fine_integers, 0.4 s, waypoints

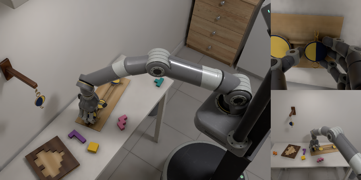R 658 380 43, 0 0 -100, -28 96 0, 53, tips 0 -39 176, 30 23 178, 0 38 178, -30 20 178. Base. Camera -110 957 1434, 39 -49 -78, -76 -64 2
65768,37978,4252,-4430,31062,-4,5336,0,-3914,17552,3034,2301,17787,0,3753,17780,-3034,2049,17797,0,0,0

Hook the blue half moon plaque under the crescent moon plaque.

62997,44638,15821,-2795,27081,-1064,3885,0,-3204,17435,3034,1925,17691,0,3412,17727,-3034,1727,17698,-2,1,5
